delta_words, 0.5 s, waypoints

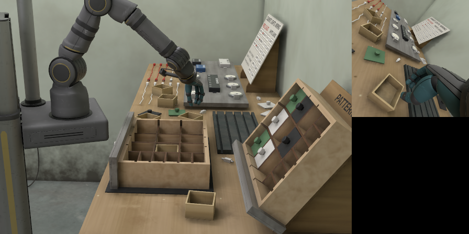R 73 498 1641, 2 100 4, 64 -5 77, 20, tips 13 23 104, 17 56 105, 4 55 105. Base. Camera 593, 0 32 95, 100 -1 0

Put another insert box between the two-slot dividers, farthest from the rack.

R right 6 down 32 away 42 ccw 6 open 1t500500500i500500500m500500500
